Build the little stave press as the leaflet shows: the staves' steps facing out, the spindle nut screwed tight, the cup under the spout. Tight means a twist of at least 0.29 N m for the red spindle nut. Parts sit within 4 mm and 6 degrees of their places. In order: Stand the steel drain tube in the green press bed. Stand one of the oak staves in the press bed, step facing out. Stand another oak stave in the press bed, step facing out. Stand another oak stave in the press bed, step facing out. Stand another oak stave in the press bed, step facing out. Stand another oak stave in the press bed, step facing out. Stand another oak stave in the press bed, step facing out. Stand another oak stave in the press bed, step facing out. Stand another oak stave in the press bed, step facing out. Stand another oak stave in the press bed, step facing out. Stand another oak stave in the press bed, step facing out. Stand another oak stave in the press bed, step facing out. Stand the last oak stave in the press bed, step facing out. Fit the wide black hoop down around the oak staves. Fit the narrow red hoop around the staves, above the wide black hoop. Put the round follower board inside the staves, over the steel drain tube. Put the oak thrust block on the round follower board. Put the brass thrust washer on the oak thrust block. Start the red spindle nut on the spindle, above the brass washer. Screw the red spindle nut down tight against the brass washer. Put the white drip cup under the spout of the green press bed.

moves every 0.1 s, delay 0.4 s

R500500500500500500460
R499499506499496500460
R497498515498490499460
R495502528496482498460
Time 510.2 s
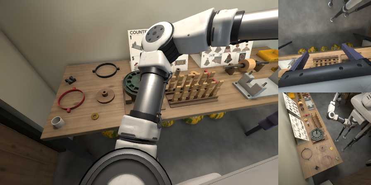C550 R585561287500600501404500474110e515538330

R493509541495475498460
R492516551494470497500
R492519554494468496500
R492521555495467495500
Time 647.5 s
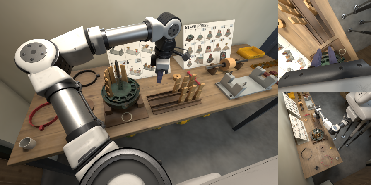C550 R521592353499600499487499401022e441542315

R536514501501489500500
R520512501501493499500
hold
hold
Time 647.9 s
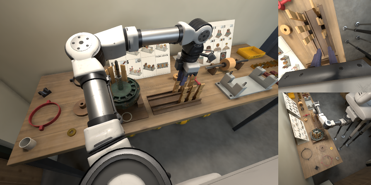C550 R548596355500600499515499401022e462543329

hold
hold
R500509501500501500500
R500517500
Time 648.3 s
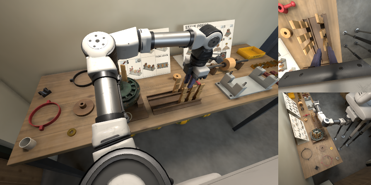C550 R558601355500600500527500404022e471544332

R500519500
R501515500
R501509500
R500504500
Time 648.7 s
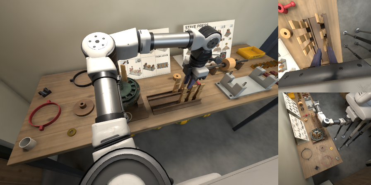C550 R558602355500600500526500404022e471545332

hold
R500500500500501500478
hold
hold
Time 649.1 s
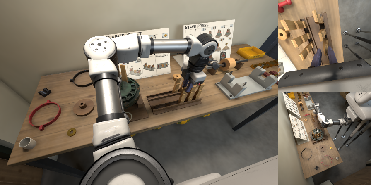C550 R558608355500600500526500403022e471548333

hold
hold
hold
hold
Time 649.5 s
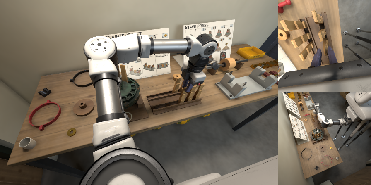C550 R558609355500600500525500403022e471548333

hold
R500487500
R499474500500499500500
R498462501500496500500
R494460502500491500500
R481469506500481500500e486496494
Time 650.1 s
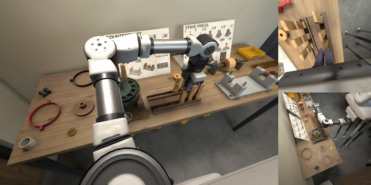C550 R558609355500600500525500403007e471548333

R467482509499471500500e474502492
R458491511499466500500e467499487
R457492511499466501500
R457492511500466501500
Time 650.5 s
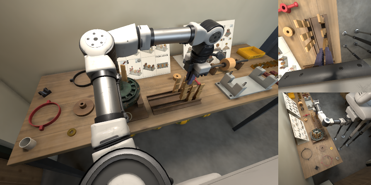C550 R557595356501600500531500405007e471541331

R457493511500466501500e470499483
R456494511500465500500e470508486
R457494512499465500500
R457493512500466500500
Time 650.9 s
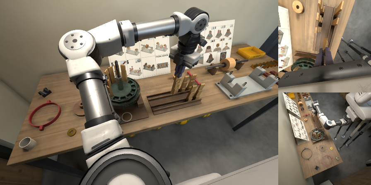C550 R544590359501600500564499424007e459541326

R457493511500466501500
R456493511500466501500
R456493512499466500500e482495481
R457493512500466500500e481507486
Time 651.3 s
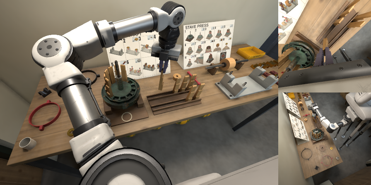C550 R526587363501600500593499464007e446541319

R457494511500466500500e483507487
R458496511500466500500e486500485
R461498510500469500500e489495485
R473505507500478500500e492499490
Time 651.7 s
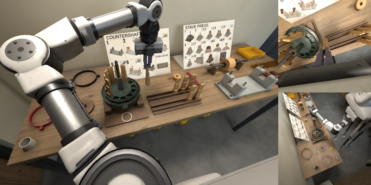C550 R506583369501600500598499519007e438538310

R485512504500487501500
R495510502
R499504500500499500500
R500500499
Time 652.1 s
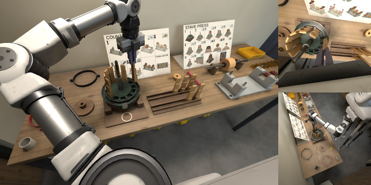C550 R489582373501600500578499562007e431539304

hold
R500500500
R499504501500500501500
R498508502500499502500
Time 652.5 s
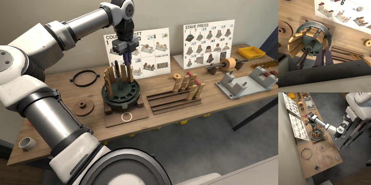C550 R485585374500600501571499571007e430539303

R498511501
R500512500
R500511500
R500510500
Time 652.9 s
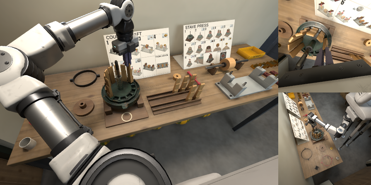C550 R484585374500600501571499571007e430539303

R500506500
hold
hold
R500500500500500500514
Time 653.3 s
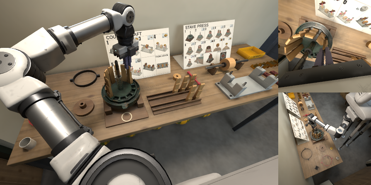C550 R484590374499600501570500571007e430541303

R500500500500500500511
hold
hold
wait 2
R500493500500501500500
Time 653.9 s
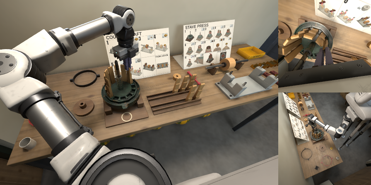C550 R484591374499600501570500571007e429541303

R500481500500502500500
R507477500500509500504
R520485500500521500500
R532496500500530500500
R538503500500534500500
